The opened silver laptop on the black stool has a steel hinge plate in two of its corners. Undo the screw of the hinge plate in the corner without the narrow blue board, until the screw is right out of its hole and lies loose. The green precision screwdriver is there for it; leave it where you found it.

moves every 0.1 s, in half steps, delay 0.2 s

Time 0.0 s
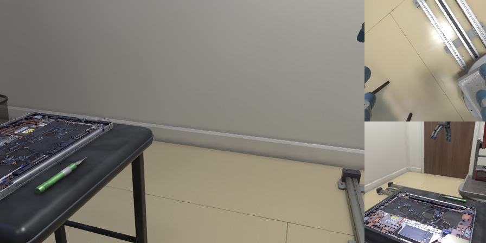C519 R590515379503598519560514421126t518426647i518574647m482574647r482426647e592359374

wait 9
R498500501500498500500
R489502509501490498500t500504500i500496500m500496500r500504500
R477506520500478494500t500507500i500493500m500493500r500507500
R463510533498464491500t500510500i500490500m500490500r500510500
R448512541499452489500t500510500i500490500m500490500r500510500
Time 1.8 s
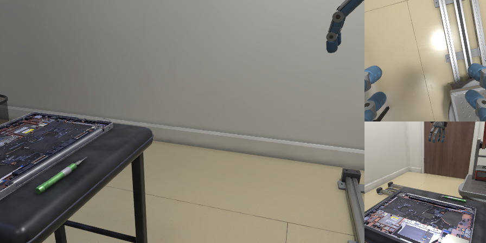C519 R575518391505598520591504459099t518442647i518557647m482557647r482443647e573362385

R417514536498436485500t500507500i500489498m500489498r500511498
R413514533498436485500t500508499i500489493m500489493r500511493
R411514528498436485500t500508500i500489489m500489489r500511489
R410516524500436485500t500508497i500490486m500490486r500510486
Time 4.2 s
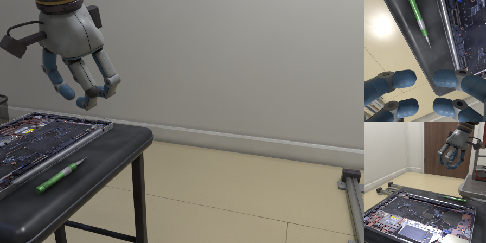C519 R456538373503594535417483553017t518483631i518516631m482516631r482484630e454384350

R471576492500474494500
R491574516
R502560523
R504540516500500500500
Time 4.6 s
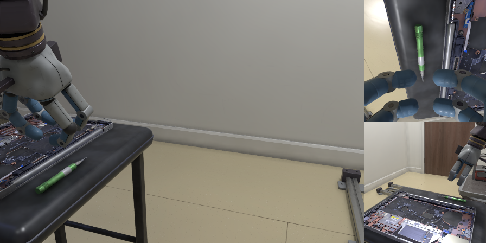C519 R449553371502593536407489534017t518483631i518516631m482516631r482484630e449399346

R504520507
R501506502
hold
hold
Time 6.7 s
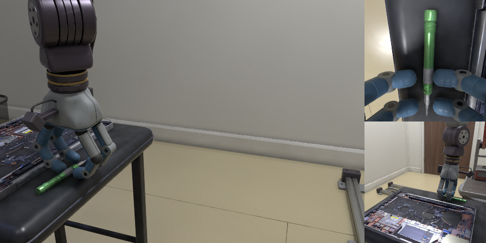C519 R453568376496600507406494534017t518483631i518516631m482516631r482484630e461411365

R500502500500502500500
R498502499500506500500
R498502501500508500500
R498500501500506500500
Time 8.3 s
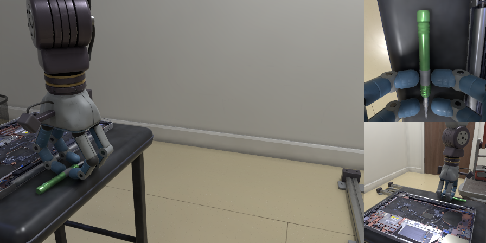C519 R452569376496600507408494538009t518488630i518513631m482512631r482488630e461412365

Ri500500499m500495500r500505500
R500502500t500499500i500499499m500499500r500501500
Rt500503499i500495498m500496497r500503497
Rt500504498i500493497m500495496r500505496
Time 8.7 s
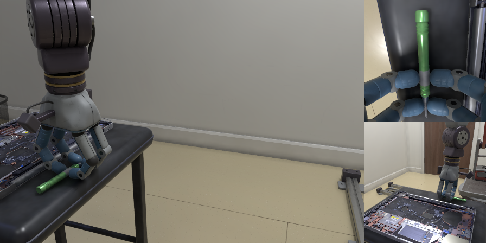C519 R452569376496600507408494538010t518487630i518513630m482509631r482491631e461412365

R500504500i500494498r500505497
hold
R500502500t500504499i500494498m500494498r500506498
Ri500493497m500494497r500506497
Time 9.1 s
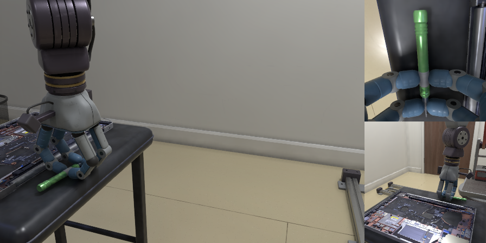C519 R452569376496600507408494538007t518488630i518511630m482509630r482491630e461412365

Rt500505498i500493496m500493496r500507496
Rt500505497i500492495m500492496r500508496
hold
Rt500506497i500490495m500491495r500510495
hold
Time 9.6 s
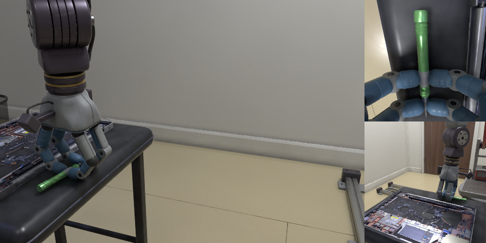C519 R452569376496600507408494538006t518489630i518510630m482509630r482491630e461412365

hold
hold
Rm500505503r500495503
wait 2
Rm500506503r500494503
Rm500506503
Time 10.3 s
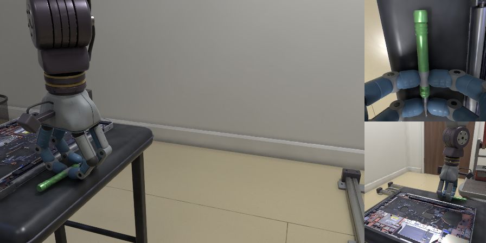C519 R452569376496600507408494538006t518489630i518510630m482512632r482489632e461412365

hold
Rm500506503r500494503
hold
hold
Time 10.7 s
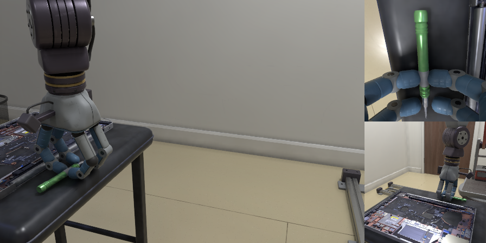C519 R452569376496600507408494538006t518488630i518510630m482516634r482486632e461412365

R498500499504500499500
R499500498511502497500
R499500498519502493500
R501498498526502489500m500506502r500494502
R501496496531502486500m500506502r500494502
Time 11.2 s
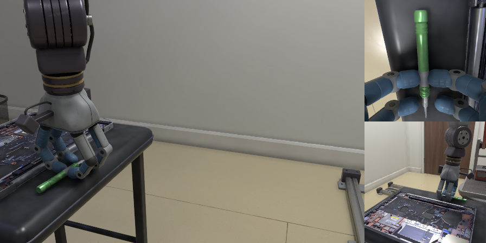C519 R452568376498599513408493539006t518488630i518510630m482519636r482484634e458412361

R501496496531504486500m500506502r500494502
R501496496529504488500m500506502r500494502
R501496498529502488500m500506502r500494502
R501496498522502490500r500495502
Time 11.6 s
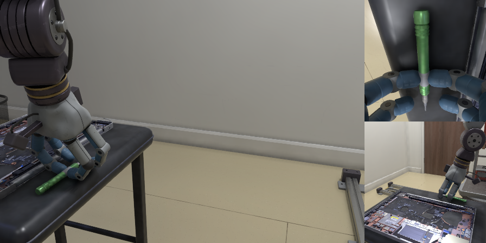C519 R452567376507594534408493539006t518489630i518510630m482526638r482477636e451414351

R502498499514502494500
hold
hold
R498500499
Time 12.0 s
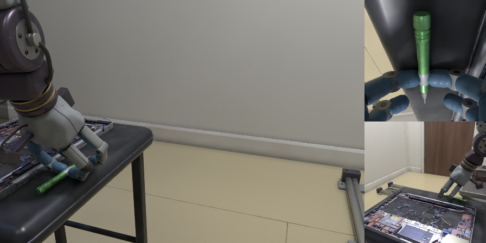C519 R453566376514588546408494539006t518488630i518510630m482531640r482471639e447417345

hold
R500498500
R500484500
R499468502
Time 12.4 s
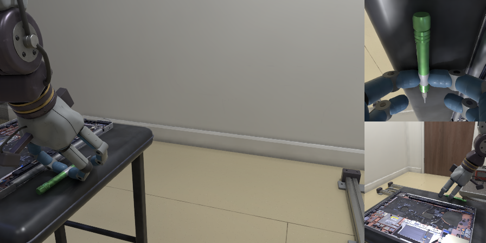C519 R453566376514588546408494539006t518488630i518510630m482531640r482471639e447417345

R510466503489506501500
R520474504477516502500
R526490505467522507500
R522504504461524514500
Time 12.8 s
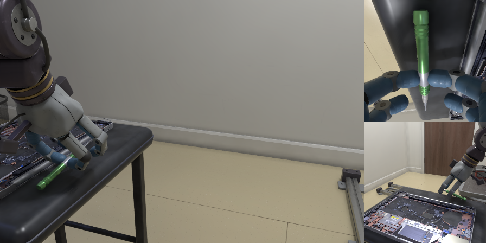C519 R454560376515590541410495543006t518488630i518510630m482531640r482471639e450408349

R512506508461524520500
R500500513464522525500
R493494517470518525500
R491490518477514522500
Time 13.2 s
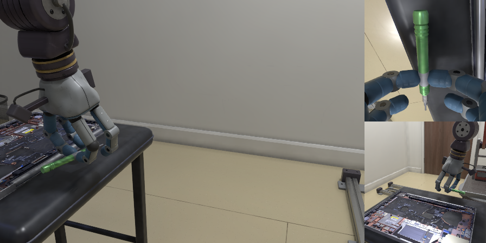C519 R458561377508599513419499558006t518488630i518510630m482531640r482471639e460404364

R490490520483512522500
R486484527484514527500
R477474543485518537500
R474462559487520544500
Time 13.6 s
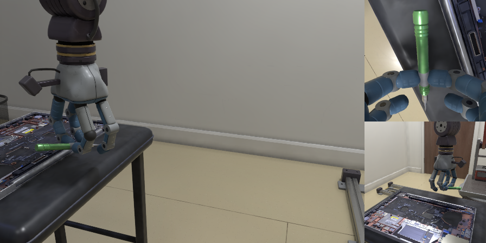C519 R455559380492600497426497567006t518488630i518510630m482531640r482471639e470402373

R477456572490520547500
R477460581493520546500
R475470584493522546500
R477488581489524545500
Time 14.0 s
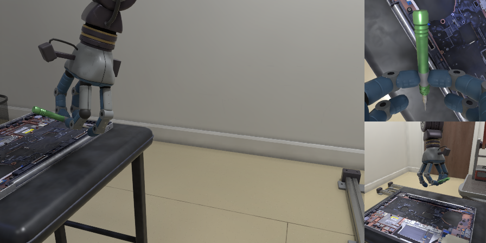C519 R449550393460591492441481578006t518488630i518510630m482531640r482471639e484400385

R479506573483526543500
R483516564480524540500
R491516558476522541500
R502514551472518540500
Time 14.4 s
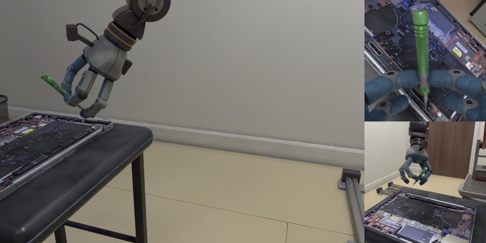C519 R443548410433574494464473589006t518488630i518510630m482531640r482471639e496413392

R512514543470516539500
R522510533470512537500
R529506523472508533500
R529502515476506526500
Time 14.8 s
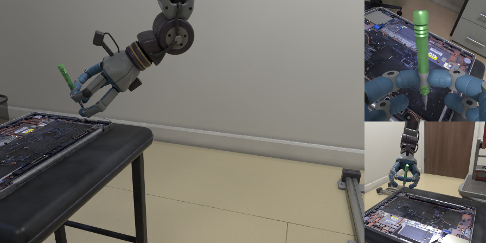C519 R444550421414550492482485597006t518488630i518510630m482531640r482471639e509433394

R525502507482502520500
R515502504488500513500
R508502502
hold
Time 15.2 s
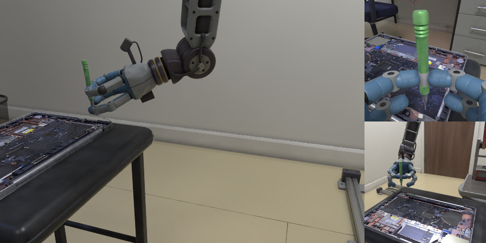C519 R449550423406532488487499599006t518488630i518510630m482531640r482471639e517445393

hold
hold
R502510501
R505520504
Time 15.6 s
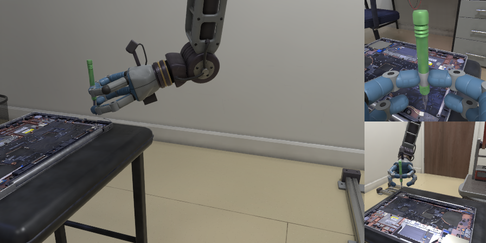C519 R450550424406531488487500599006t518488630i518510630m482531640r482471639e517445393

R505524504
R505520504
R503512503
hold
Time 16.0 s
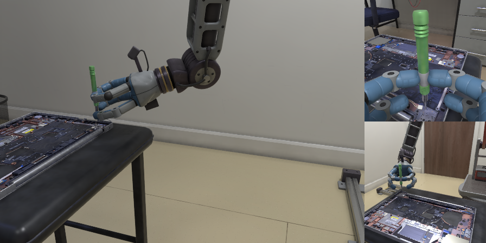C519 R450555424406531487487500599006t518488630i518510630m482531640r482471639e518451391

hold
hold
R498502499
R498504501
R498506501
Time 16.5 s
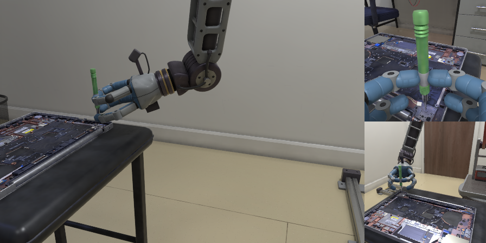C519 R451555424406531488487500599006t518488630i518510630m482531640r482471639e519451390

R498504499
hold
hold
R500502500
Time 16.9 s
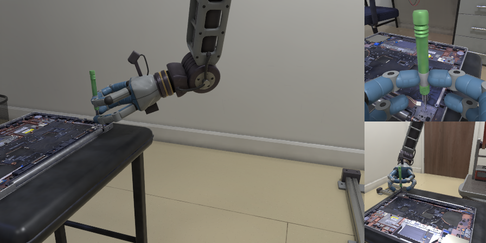C519 R450556424406531488487500599006t518488630i518510630m482531640r482471639e518453390

hold
R498502499
hold
hold
hold
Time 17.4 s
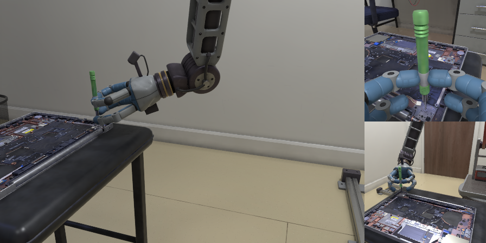C519 R450557424406531488487500599006t518488630i518510630m482531640r482471639e518453389

hold
R500502500
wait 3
R498502499
hold
hold
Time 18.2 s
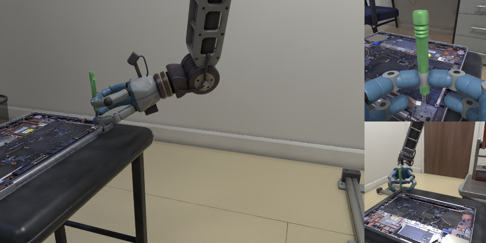C519 R450557424406531488487500599006t518488630i518510630m482531640r482471639e518454389

hold
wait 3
R500502500
hold
hold
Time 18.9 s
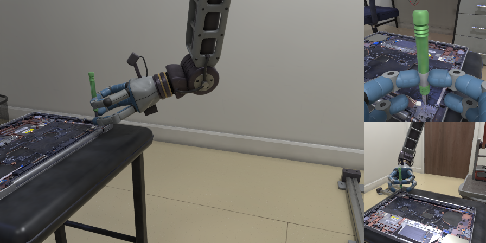C519 R450557424406531488487500599006t518488630i518510630m482531640r482471639e518454389

hold
hold
R500500500502502492500
R502500501504502480500
R504500501503500470500
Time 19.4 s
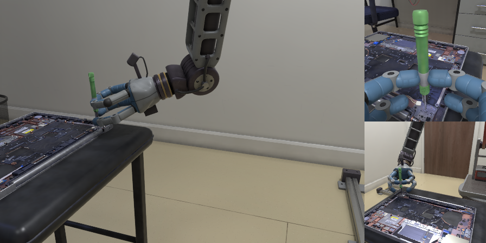C519 R450557424406533488488499599006t518488630i518510630m482531640r482471639e518452390

R504500501504500466500
R504498499504500466500
R504498499504500466500
R504500501504500466500
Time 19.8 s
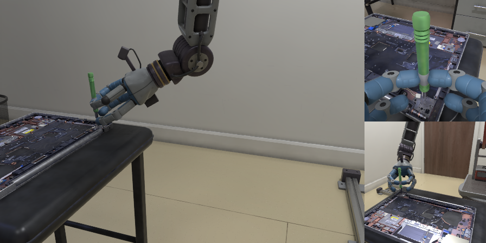C519 R451558425416554490488499599006t518488630i518510630m482531640r482471639e513437394

R504500501504500466500
R502498499504500472500
hold
hold
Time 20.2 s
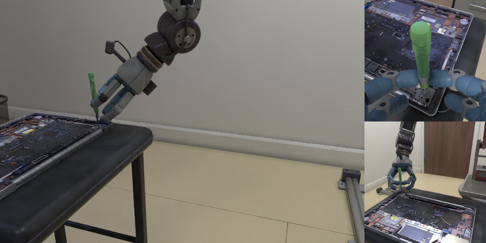C519 R452557425431572492488499599006t518488630i518510630m482531640r482471639e507425395

R500502500
hold
R500502500500500492500
R502500501502500480500
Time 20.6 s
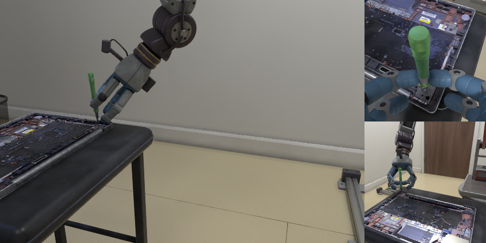C519 R453557425432573492488499599006t518488630i518510630m482531640r482471639e506424395

R502498499502498471500
R502498501503500470500
R500498500505500468500
R502498499505500470500
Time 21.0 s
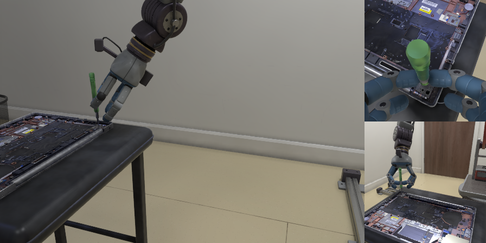C519 R454557425447584493487500599006t518488630i518510630m482531640r482471639e501418393

R501500498503500474500
R502500501503500476500
R500500500502500478500
R501500498501500482500
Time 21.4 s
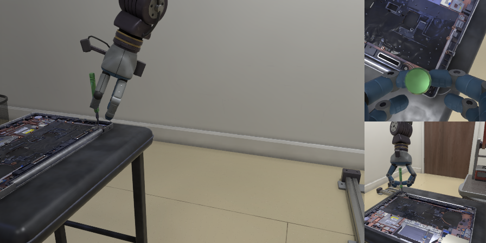C519 R455557425464593496487500599006t518488630i518510630m482531640r482471639e494413390

R501500498500500485500
hold
hold
hold
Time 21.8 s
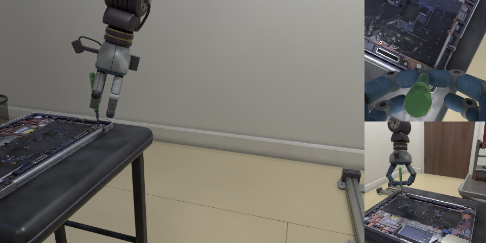C519 R455556425474596497487500599006t518488630i518510630m482531640r482471639e491412389

R501502498501500498500
R501502498500500494500
R501500498501500488500
R501500498503500484500
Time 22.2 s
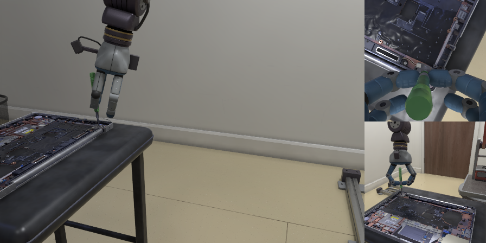C519 R455556425476597497487500599006t518488630i518510630m482531640r482471639e490412389

R501500498501500484500
R502500499501500484500
R502500499501500484500
R501500498501500482500
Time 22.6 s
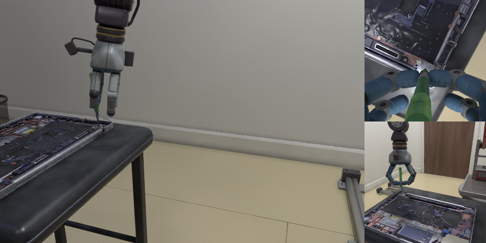C519 R456556425487599498487500599006t518488630i518510630m482531640r482471639e487411386

R501502498502500480500
R501500498503500476500
R502500499503500476500
R502500499503500484500
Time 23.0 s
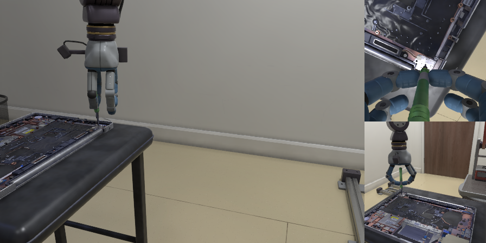C519 R456555426501600500487500599006t518488630i518510630m482531640r482471639e482412384

hold
R501502498499500498500
hold
hold
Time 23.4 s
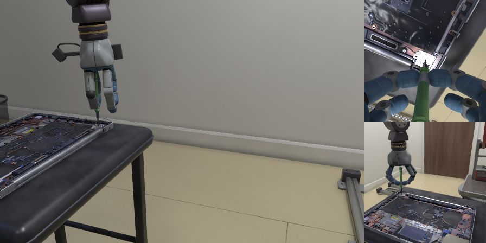C519 R456555426508600501488500599006t518488630i518510630m482531640r482471639e480413382

Rm500497501r500503501
hold
Rm500497501r500503501
Rm500497501r500503501
Rm500497501r500503501
Rm500496501r500503501
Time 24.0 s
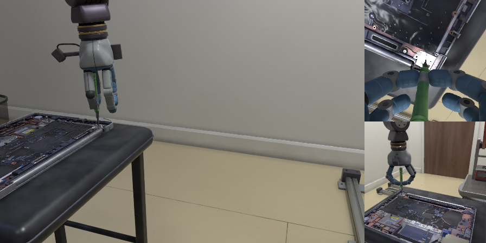C519 R456555425508600501487500599006t518488630i518510630m482528641r482474640e480413382

Rm500496500r500503501
Rm500495500r500504501
hold
hold
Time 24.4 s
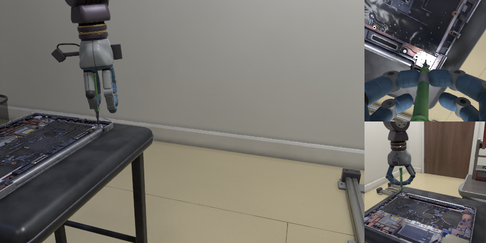C519 R456555425508600501487500599006t518488630i518510630m482523641r482478641e480413382

Rm500497501r500503501
Rm500495499r500505499
Rm500494499r500506499
Rm500494498r500506498
Rm500495499r500505499
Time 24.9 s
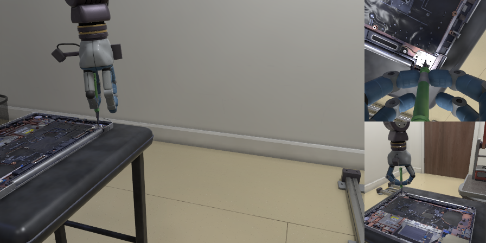C519 R456555425508600501487500599006t518488630i518511630m482518641r482483641e480413382

Rm500495499r500505499
Rm500495499r500505499
hold
hold
